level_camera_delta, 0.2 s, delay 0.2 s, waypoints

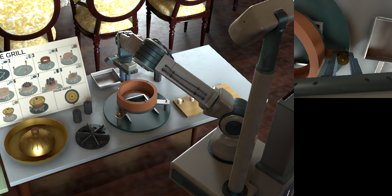R -65 1188 1568, 0 100 -1, -65 0 76, 25. Base. Camera 1259, 2 63 77, 100 -3 0

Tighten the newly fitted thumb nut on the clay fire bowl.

R500500501501596499475 B500500500
